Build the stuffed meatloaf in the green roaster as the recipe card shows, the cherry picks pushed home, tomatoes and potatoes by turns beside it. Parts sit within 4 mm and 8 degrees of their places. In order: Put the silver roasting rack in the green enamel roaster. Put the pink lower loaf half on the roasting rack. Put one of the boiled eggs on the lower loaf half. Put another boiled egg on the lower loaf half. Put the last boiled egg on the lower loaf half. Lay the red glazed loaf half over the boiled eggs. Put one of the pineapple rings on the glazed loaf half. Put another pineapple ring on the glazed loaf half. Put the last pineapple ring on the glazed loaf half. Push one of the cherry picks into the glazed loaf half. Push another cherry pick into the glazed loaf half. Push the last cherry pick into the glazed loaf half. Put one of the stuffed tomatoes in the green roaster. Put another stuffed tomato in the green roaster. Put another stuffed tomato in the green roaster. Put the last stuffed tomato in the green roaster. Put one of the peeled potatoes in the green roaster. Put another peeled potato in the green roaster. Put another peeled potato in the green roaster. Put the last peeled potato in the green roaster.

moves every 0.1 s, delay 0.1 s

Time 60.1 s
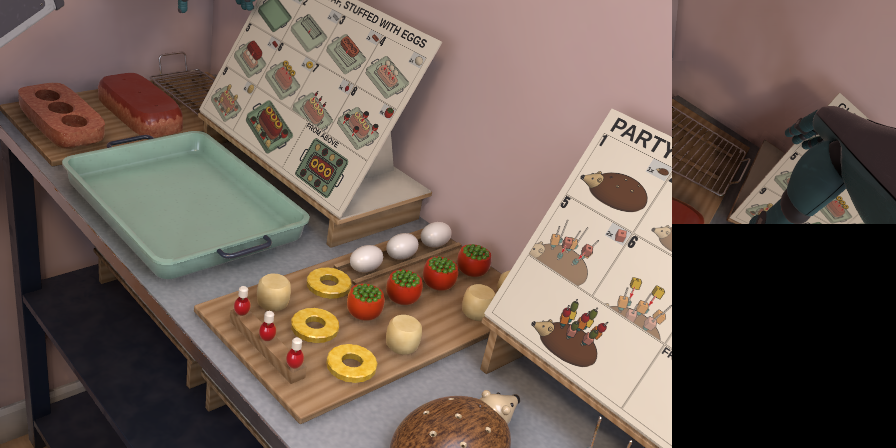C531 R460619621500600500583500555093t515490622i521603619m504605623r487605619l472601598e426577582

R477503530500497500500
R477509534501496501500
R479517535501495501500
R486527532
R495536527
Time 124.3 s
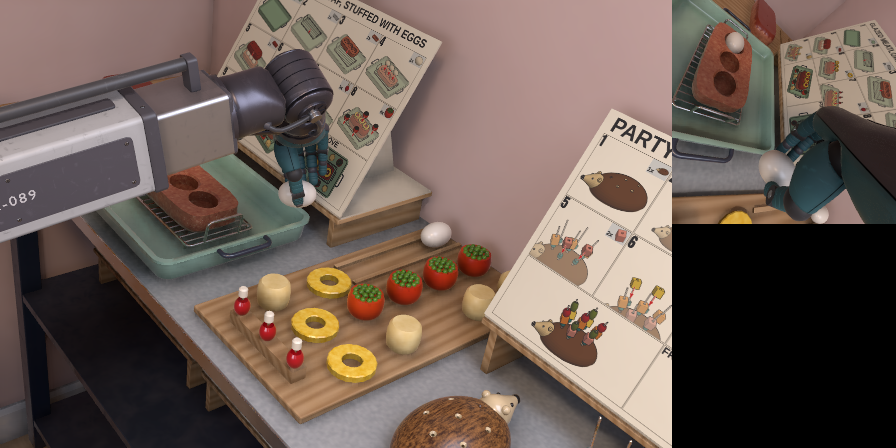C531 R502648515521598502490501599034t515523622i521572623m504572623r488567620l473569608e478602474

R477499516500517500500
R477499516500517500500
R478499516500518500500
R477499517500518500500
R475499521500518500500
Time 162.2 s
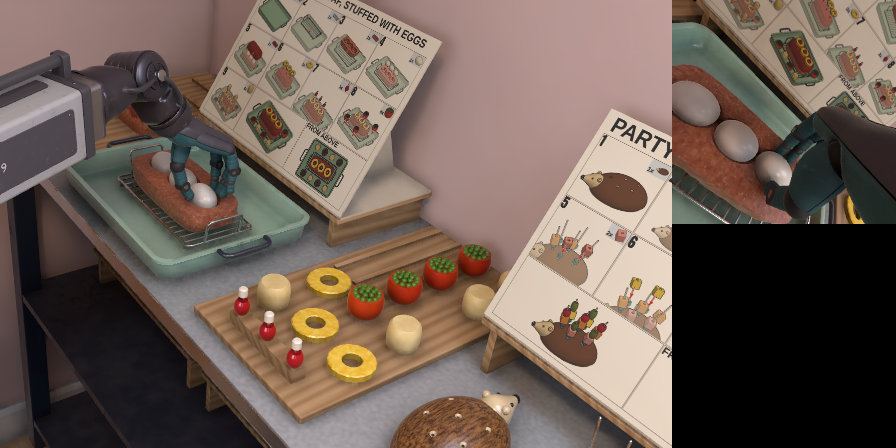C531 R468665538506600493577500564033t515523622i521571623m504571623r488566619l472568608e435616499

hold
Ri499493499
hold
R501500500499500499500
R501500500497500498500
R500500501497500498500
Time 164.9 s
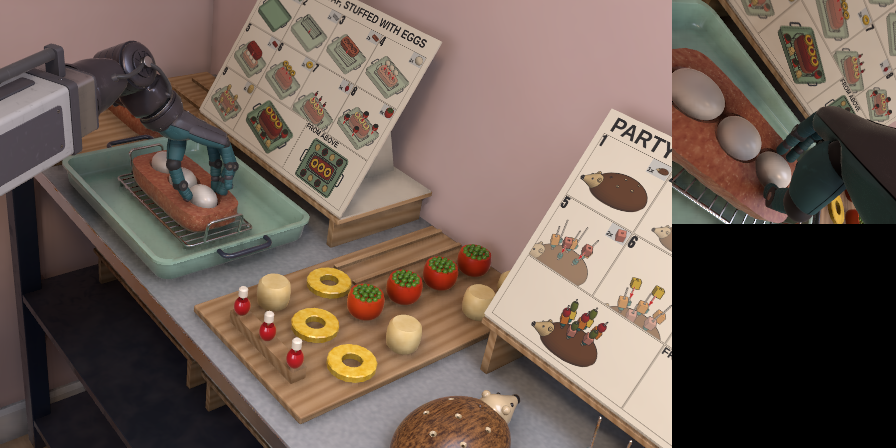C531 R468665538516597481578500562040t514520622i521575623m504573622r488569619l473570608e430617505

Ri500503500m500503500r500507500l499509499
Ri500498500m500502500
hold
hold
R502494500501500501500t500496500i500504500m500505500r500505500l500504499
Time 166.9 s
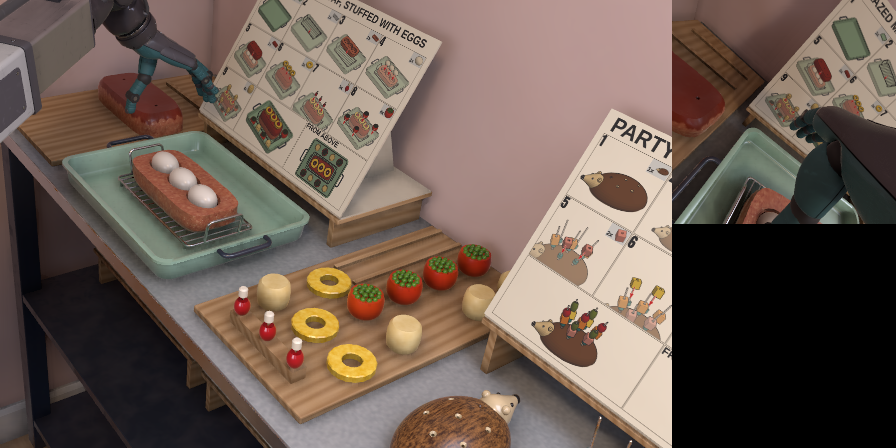C531 R447649582503600497579500561093t514480616i521614613m504615617r488615613l472611592e420603539

R483501544503500502500
R484501545
R486503546
R486504546
R486505544
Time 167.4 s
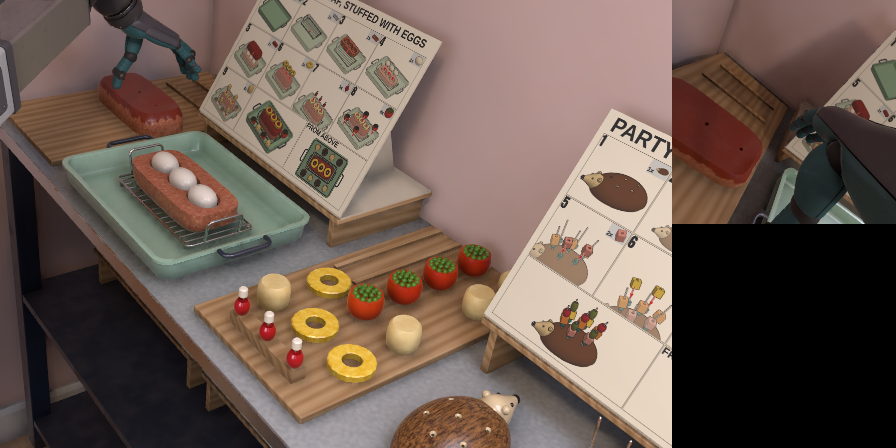C531 R436650606500600500579500561093t515480616i521613613m504615617r488615613l472611592e413603561

R486505541
R487510535
R489515529
R493521521
R497524514
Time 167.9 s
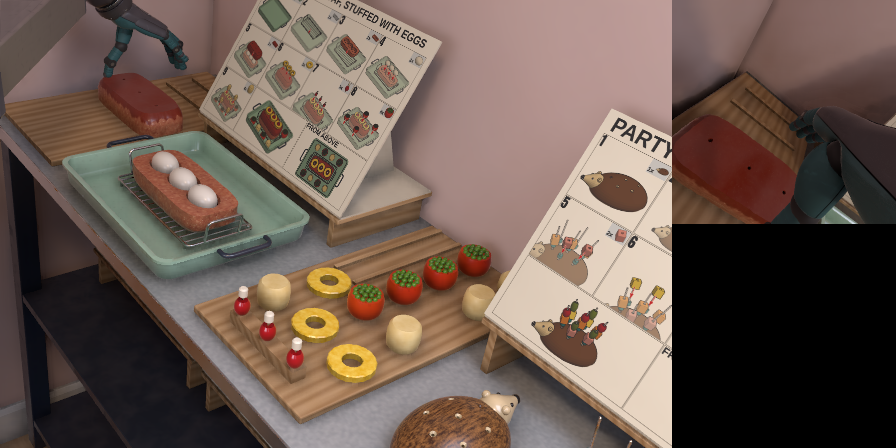C531 R428655626500600500579500562093t515480616i521613613m504615617r488615613l472611592e406607581

R499525507
R500524502500500500500
R501521500
R501519499
R501515499
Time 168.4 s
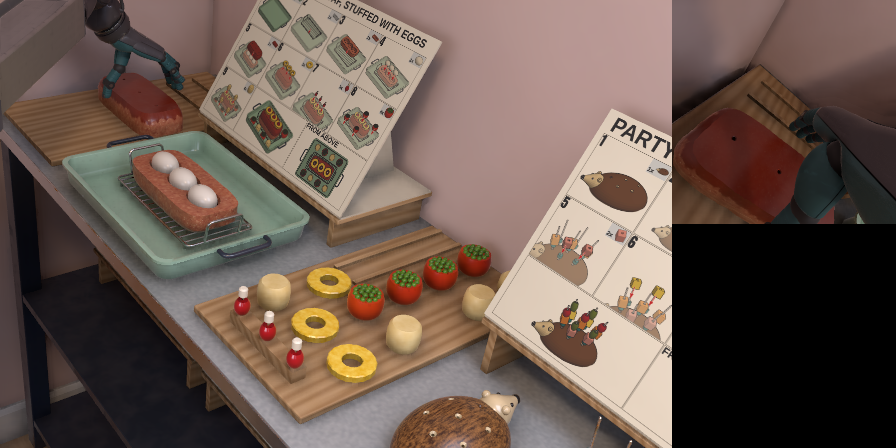C531 R426668630500600500579500562093t515480616i521613613m504615617r488615613l472611592e405618585

R501512499
R501509500
R500506500
hold
hold
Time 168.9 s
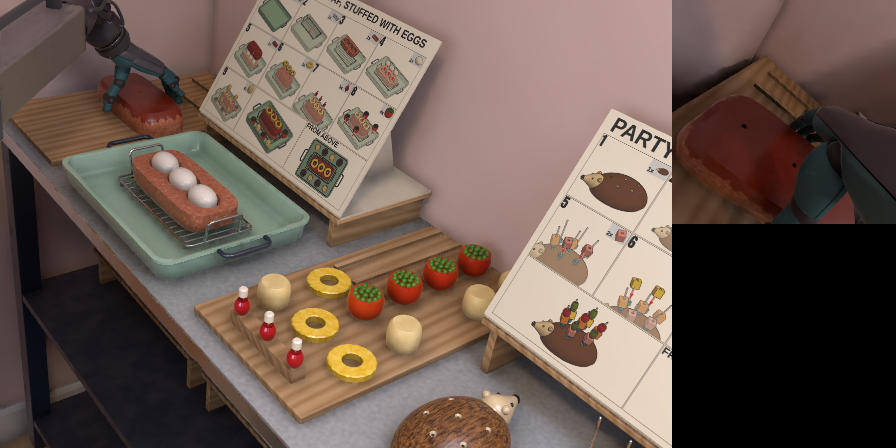C531 R426674630500600500579500562093t515480616i521613613m504615617r488615613l472611592e404624585

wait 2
Rt500501501i500498501m500499501r500498501l500498501
Rt500505502i500494503m500496503r500495503l500495504
Rt500508504i500492505m500492505r500492505l500493505
Rt501510505i500490505m500490505r500490505l500492506
Rt501508503i500490504m500489503r500489503l500492505
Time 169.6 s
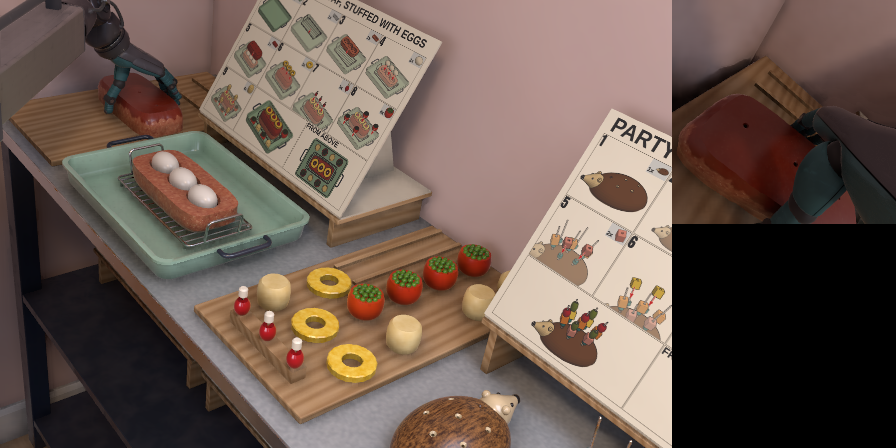C531 R426675630500600500579500562093t514486619i521607617m504609621r488609618l472605596e404624585

Rt500506501i500490503m500490501r500489501l500492505
Rt500505500i500502499m500494500r500495500
Rt500493497m500495500r500501500
Rt500512502i500497501r500498500l500499500
Rt501529503i500487504m500492501r500496501
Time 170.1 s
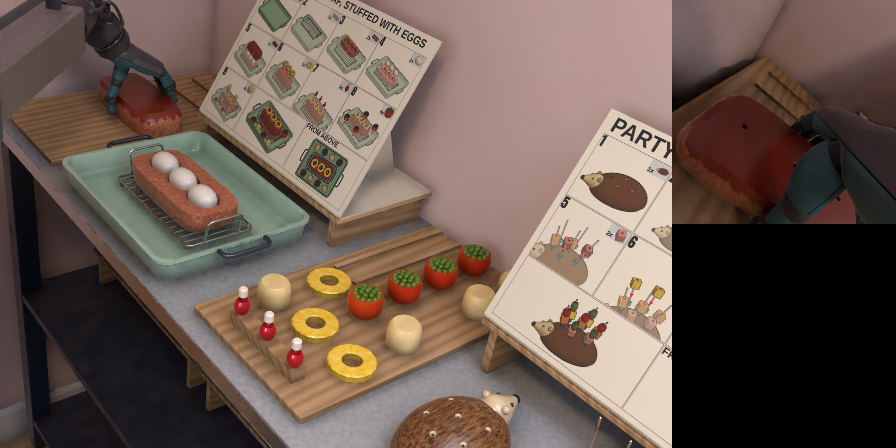C531 R426675630500600500579500562093t515488620i521604618m504598623r488600619l472596601e404624585

Rt501542501i500480504m500488501r500494501l500499501
Rm500487501r500494501l500498501
Rt502541499i499481503m500486500l500497501
hold
Rt502542499r500494501l500498501
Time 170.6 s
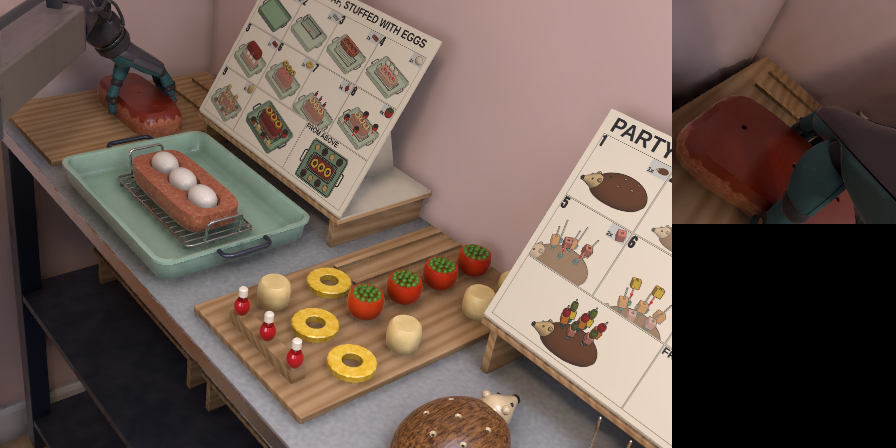C531 R426674630500600500579500562091t515492622i521599620m504597623r488598620l472595602e405624585

Ri500483503l500505497
R501500499
R501498499l500503499
R501497499t501542499m501486500l500504498
R501495499
R501493499l501500500
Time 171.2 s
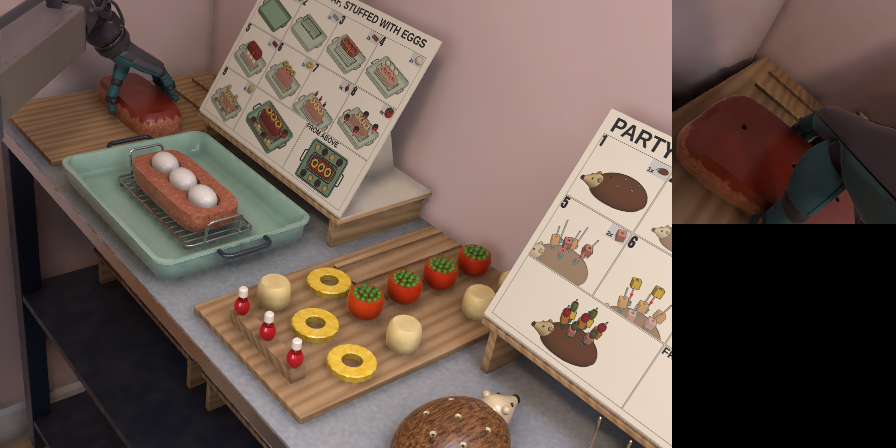C531 R426674630500600500579501562092t515492622i521600620m504597623r487597620l472600599e405623585

R501491500
R501489500
R501490500l499498501
R501491499
Rt500541499l499500500
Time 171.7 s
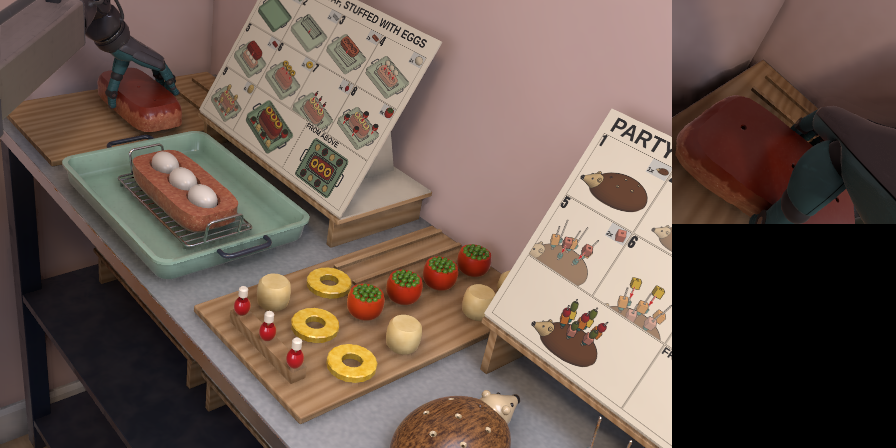C531 R426671630500600500579500561091t515492622i521599620m504597623r487597620l472600599e404621585

Rl500502499
hold
R501496500
R500492499
R499488498
R499483497
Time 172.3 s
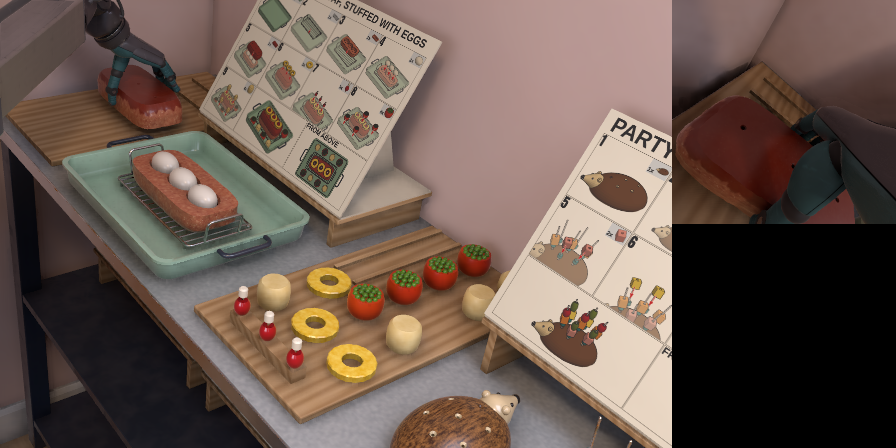C531 R426669630500600500579500562091t515492622i521599620m504597623r487597620l472601599e404619585

R499479497
R498475496
R498472493
R500471485
R502474477
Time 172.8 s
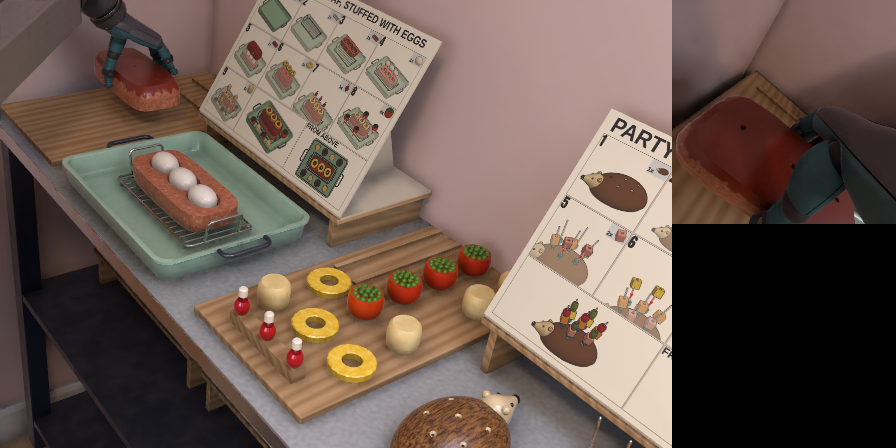C531 R425659628500600500579500561091t515492622i521599620m504597623r487597620l472601599e403610583

R506480467
R510487460500499501500
R512491456
R513493456499499501500
R514495457t499540499r501494501l500499501
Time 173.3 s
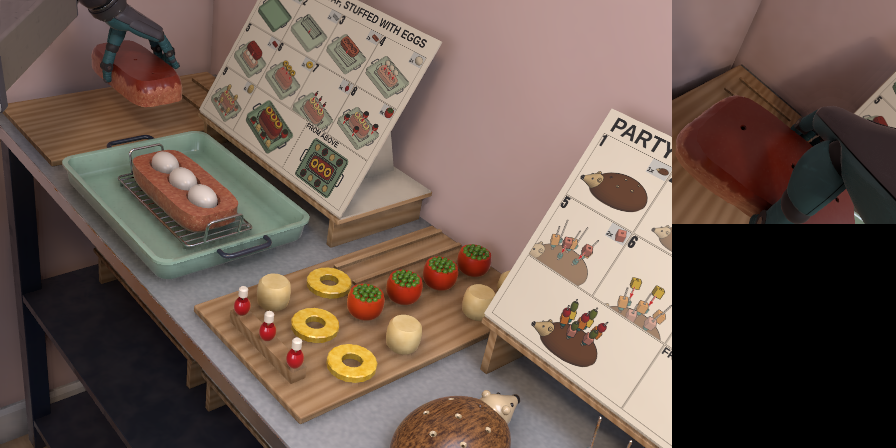C531 R429651611500600501578500562091t515492622i521599620m504597623r487597620l472601599e407603565

R515497457499500501500
R515497457
R516497457l500498501
R517496458
R520496459
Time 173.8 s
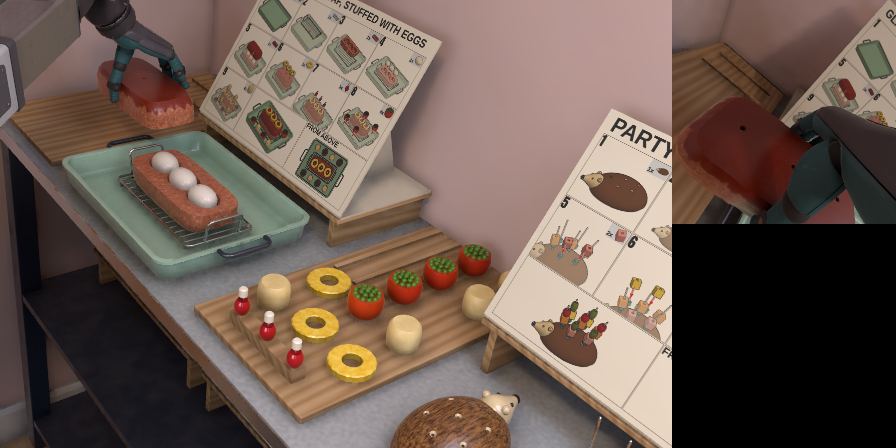C531 R436650590499600500578501563091t515492622i521599620m504597623r488597620l472600599e414603543

R522497460t500540499i499484503l500502499
R523498461
R521498464
R520499466i499483503l500499501
R518499469
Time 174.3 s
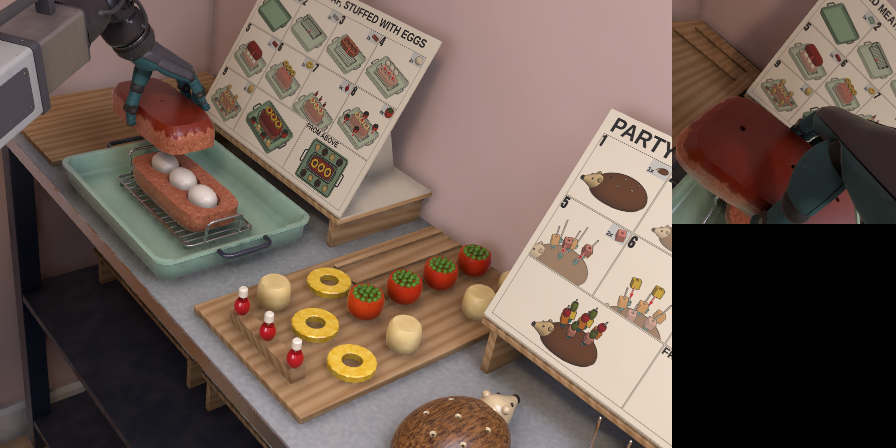C531 R449649568499600500578501563091t515492622i521600620m504597623r488597620l472601599e423603523

R517499472
R515500475t501539499l500498501
R514501478
R512504482
R508507487
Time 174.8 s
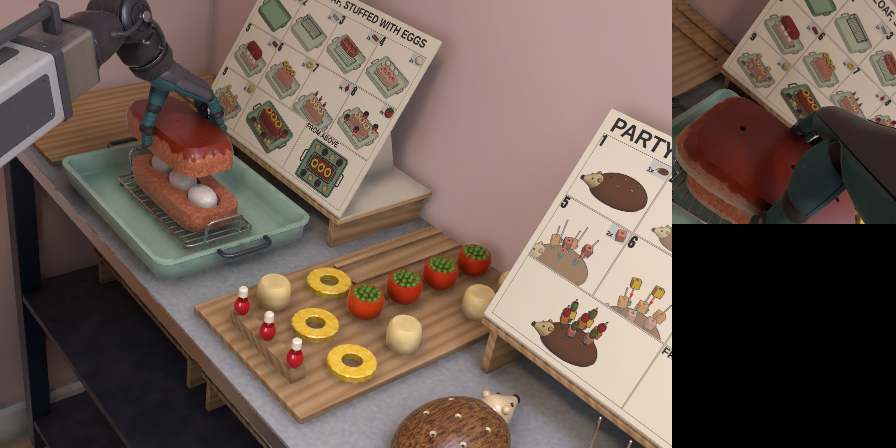C531 R457650554499600500578501563091t515492622i521600620m504597623r488597620l472598600e429604510

R505510492r500493501l500502499
R503509496
R502507498l499500500
R501504499
R500501500
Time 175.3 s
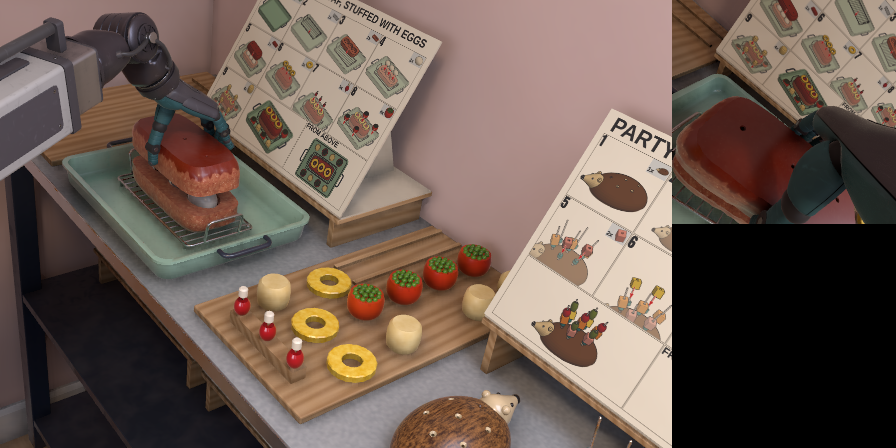C531 R460655550499600500578501563091t515492622i521600620m504596623r488597620l472599600e431608507

Rl500503499
hold
hold
R501500499500499501500l501499501
R502503499
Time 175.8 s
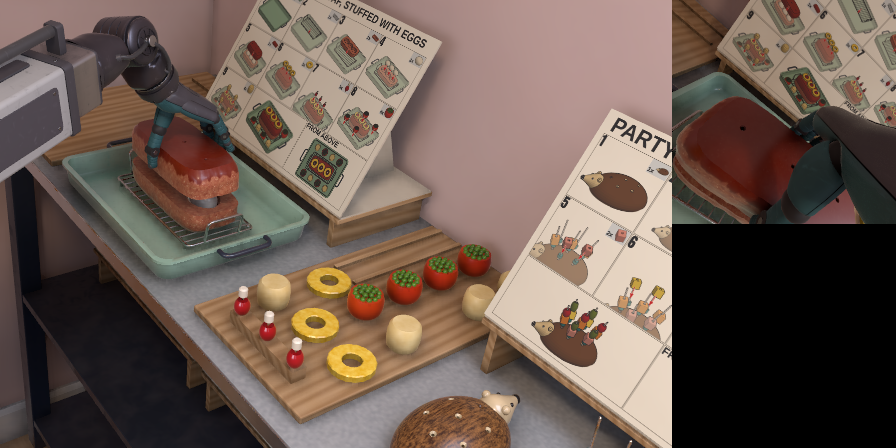C531 R460657550499600500578501563091t515492622i521600620m504596623r488597620l471601599e431609507

R502504499501500501500
R501504500l500498501
R501504500
R501504499
R501504499
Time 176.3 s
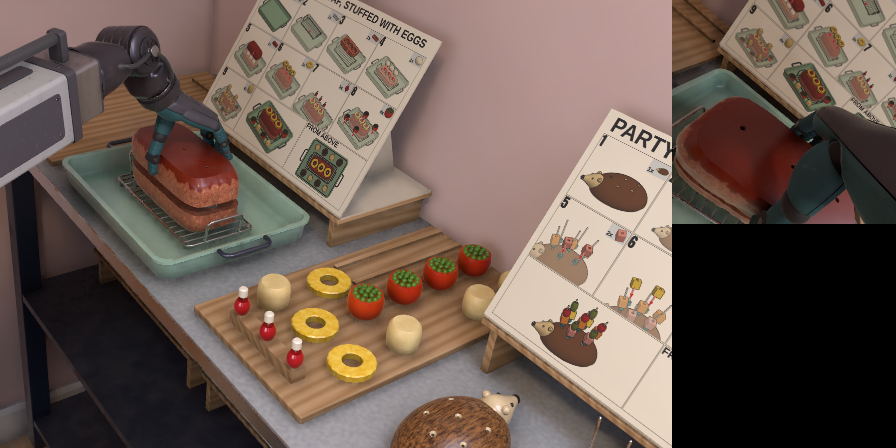C531 R460660550497600501578502563091t515492622i521600620m504596623r488597620l472598600e431612507

R501503499l500503498
R501502500
R501502499
R501502499t500538499l500503498
R501501499
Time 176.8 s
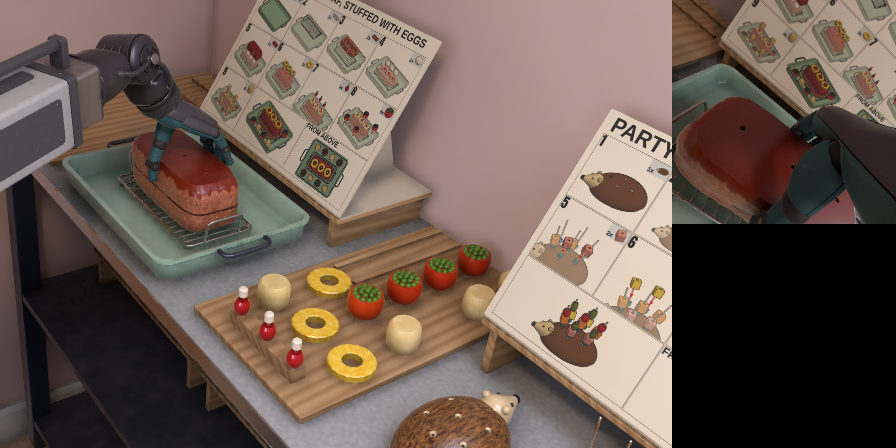C531 R460663550497600501578502563091t515492622i521600620m504596623r488597620l472601599e431614507

R501501500
hold
R501499499
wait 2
R501501500t500519502i500492502m500493500r500496501
Rt500500499i500499500m500499500r500499500
Rt500499500i500501500m500501500r500501500l500501500
Rr500501500l500501499
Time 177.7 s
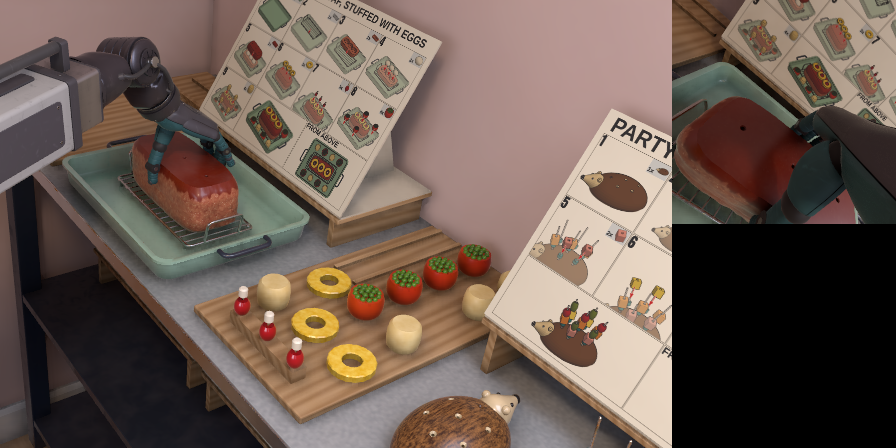C531 R460664550498600501578502563092t515491622i521600620m504597623r487597620l472603597e432615507

Rt500500501i500501499m500501500r500501500l500502499
Rt500501500i500501499m500501500r500501500
Rt500497498i500504497m500505500r500504500l500505497
Rt502492495i500511493m500512497r500512497l500505496
Rt499489494i500513490m500515494r500514495l499509493
R501500499t499494497i500508494r500510495
Ri500502499r500506496l500503497
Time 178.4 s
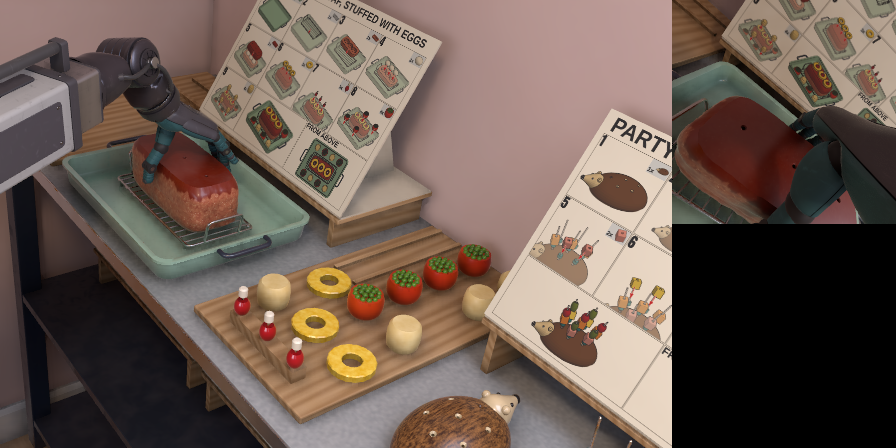C531 R460664550497600500578502563093t516483619i521611615m503607621r487607618l472609593e431615507

Ri500498502l500499500
Rl500498502
Rl500498502
Rl500498502
hold
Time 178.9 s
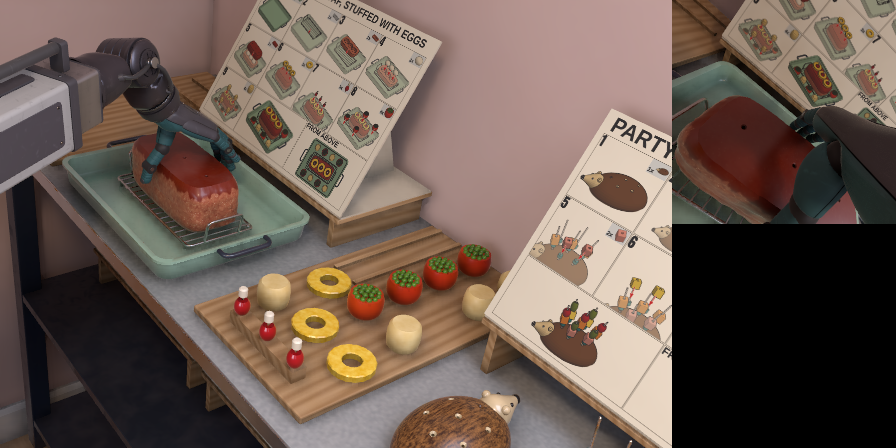C531 R460664550497600500578502563093t515479617i521614613m503615617r487615613l471612590e431615507

hold
R501494500
R501487500
R502479500
R503472499
R509468493
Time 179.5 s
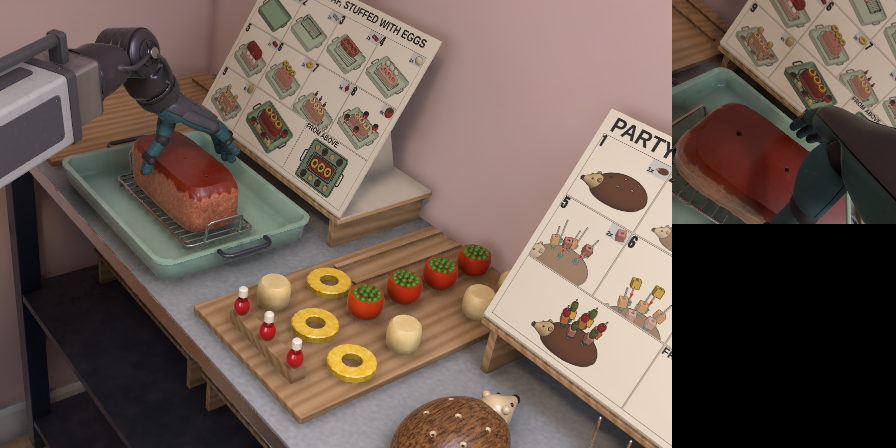C531 R460659550498600501578502563093t515479617i521614613m503615617r487615613l471611591e432611507

R517468487500499500500
R526478479499498499500
R533489472499498498500
R538497469499498498500
R540500468498498498500
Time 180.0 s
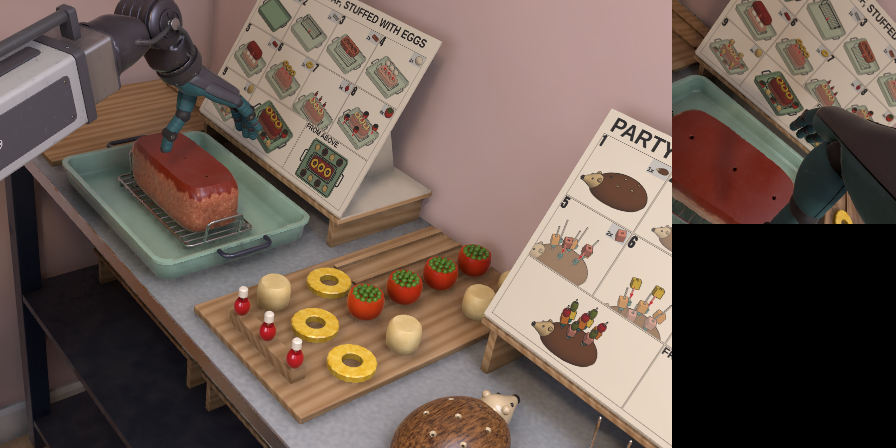C531 R468646544499600500576501565093t515479617i521614613m503615617r487615613l471611591e440601500

R540500469498498498500
R540500469499498498500
R539503469499498498500
R538507469498498498500
R537511468
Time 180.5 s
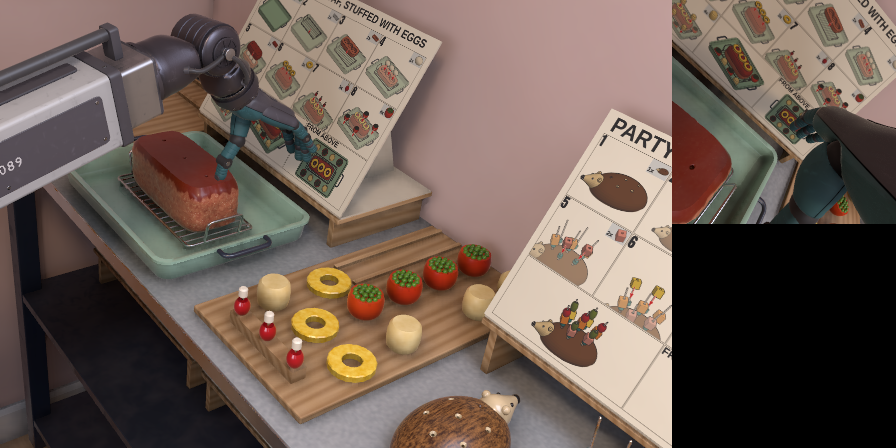C531 R492646526502600498573500568093t515479617i521614613m503615617r487615613l471611591e456601488

R535514467499499499500
R531516470
R528517473
R524517477
R520515479
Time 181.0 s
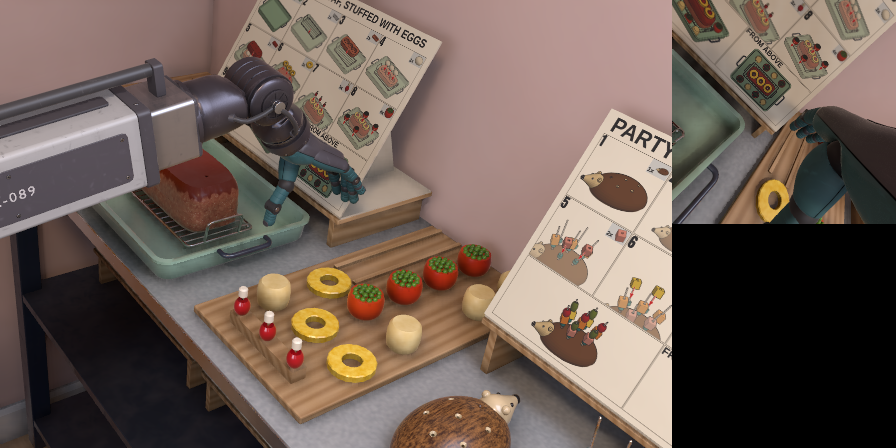C531 R509654511503600497572500569093t515479617i521614613m503615617r487615613l471611591e471607476

R515512483
R512510486
R510508490
R507505493
hold
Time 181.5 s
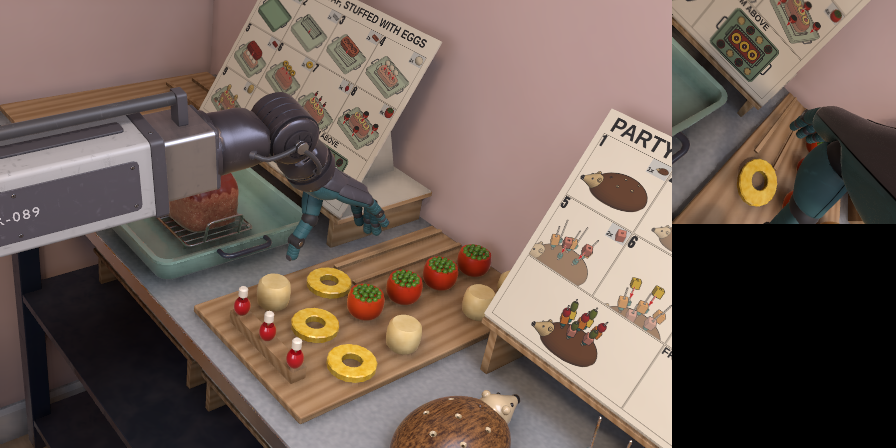C531 R517660503503600496572500569093t515479617i521614613m503615617r487615613l471611591e477612469

R502500499
hold
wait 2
Rt500501501i501498502m501500500r500499501
Rt501504503i502495504m501497502r500485504l500493505
Rt502507504i502492505m502494504r500452502l502470513
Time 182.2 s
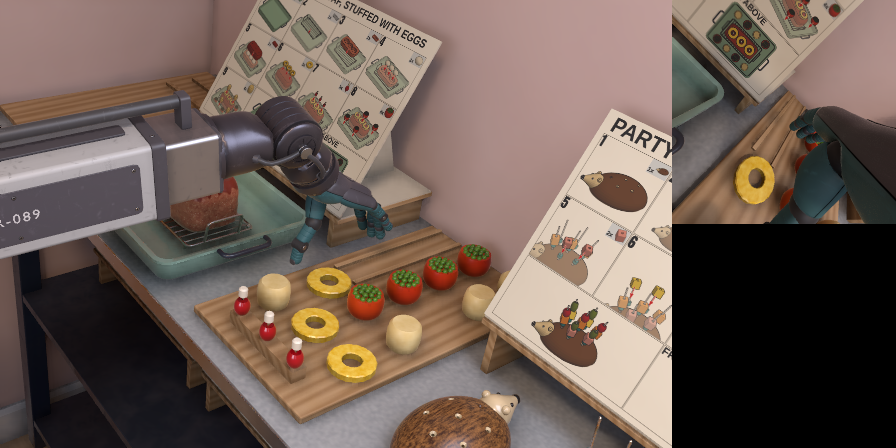C531 R518661502504600496572500569093t515479617i521614613m504615617r487615613l471611591e478613469

Rt503509504i502492504m502492505r502430481l506439503
Rt500507503m502493504r504438462l508436480
Rr503468470l508456468
Rl505483479
Rt499500500r501498497l502497493
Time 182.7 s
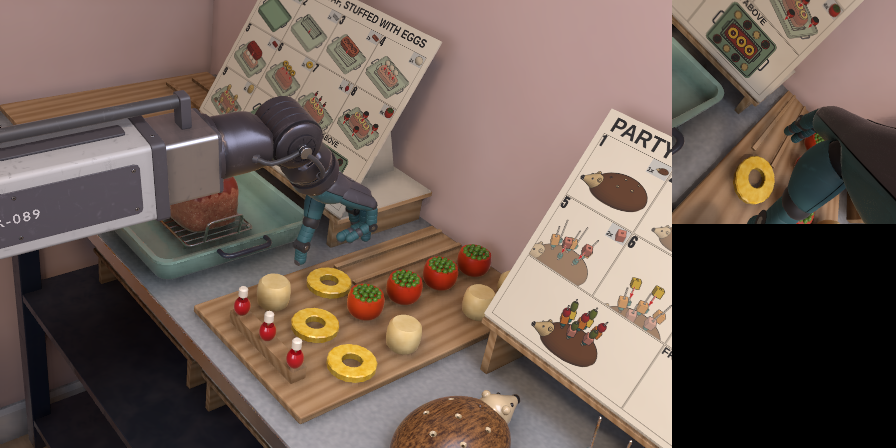C531 R518661502504600496572500569093t516490622i524604619m507605623r490535586l479538583e478613469

R501501500t499502500i500498501m500498500r501497493l502498495
R501504500t500505500i500495502m500495500
R501508499500499500500t500508500i500492503m500492500
R502512499500498500500t500510500i500491503m500490500r500500498l500500499
R502514499t500503500i500499500m500499500
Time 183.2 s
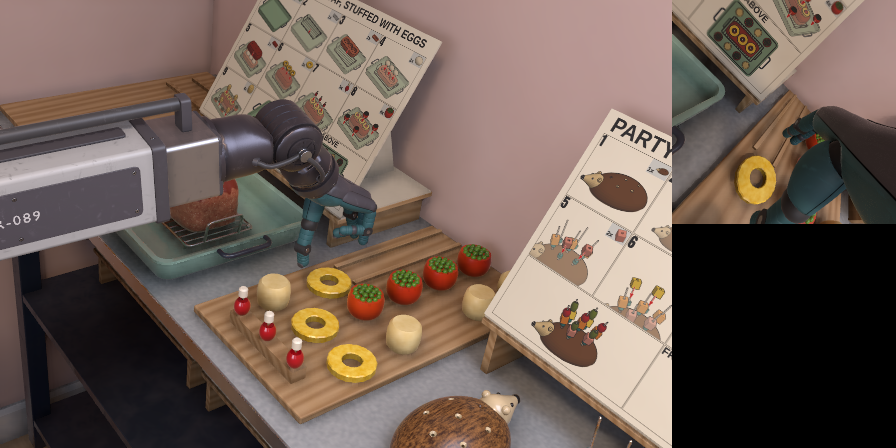C531 R518662502504600496572500570089t515495622i524599621m507600623r492531579l482532571e478614469

R502515499500499500500t500517500i499493501m500491500r500499497l501500498
R502515500500499500500t500501500i500497501m500499500r500500499l501500500
R501514500t500500499m500497499l500500501
R501512499r500500501
R501511499
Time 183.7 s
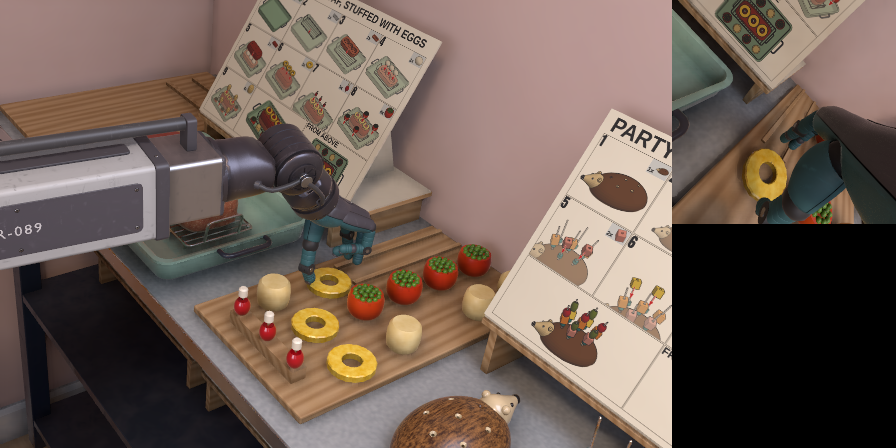C531 R519670502504600496570500571073t515504622i524592622m507593623r492531578l482532570e479620468

R501510499
R501508500
R501506500
R501504500
R500503499
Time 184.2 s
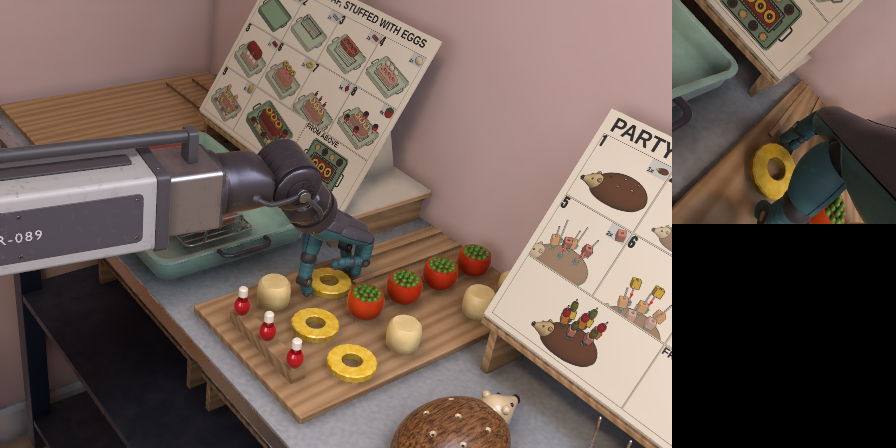C531 R519675501504600496570500571074t515503622i524592622m507592622r492531578l482532571e479624468

hold
R501501500
hold
hold
hold
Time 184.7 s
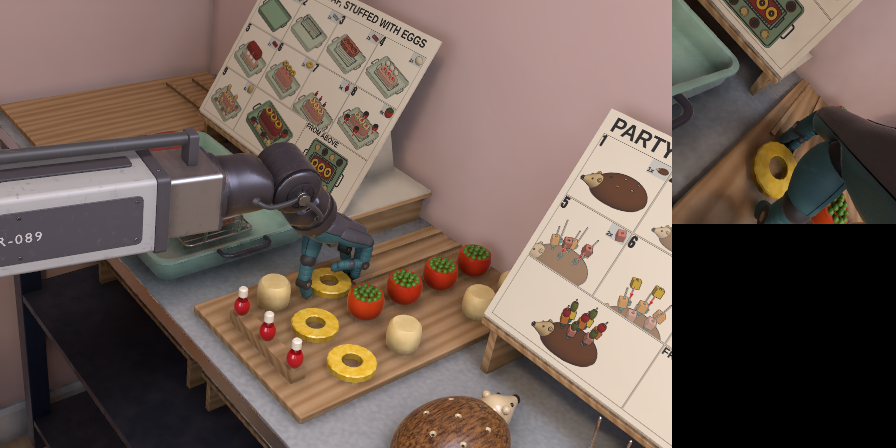C531 R519676501504600496570500571074t515503622i524592622m507592622r492531578l482532571e479625468

hold
hold
R500501500
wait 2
Rt500500501
hold
Rt500502500i500496500m500496500
Rt500506500i500493501m500492501
Rt500509500i500493501m500495501
Rt500510500i500494500m500495500
Rt501504500i500497500m500495500
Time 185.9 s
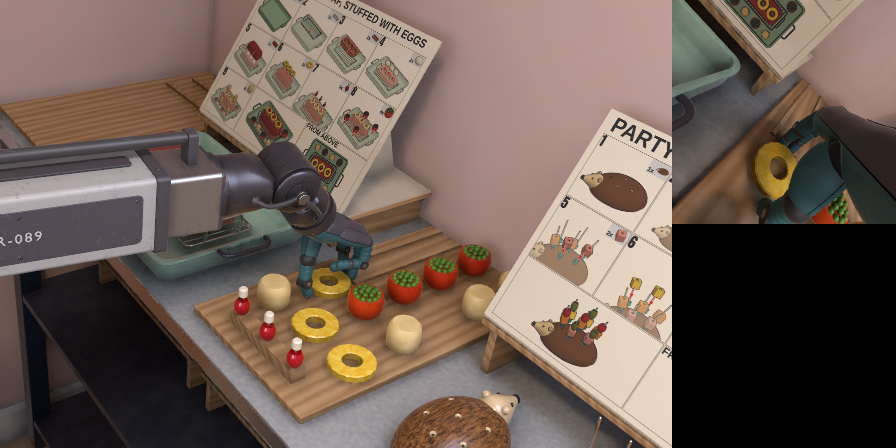C531 R519675501504600496570500571065t514506622i524586623m507586623r492531578l482532571e479624468

Rt501500500i500501500
Rt501504500i499500500m500498499r500500498l501500499
Rt501512499i499496500m500495499r500499496l501499497
Rt502518498i499493500m500492498r500499496l502499496
Rt501516498r500499496l502499496
Rt501518497i500490499m499488498r500499496l502500496
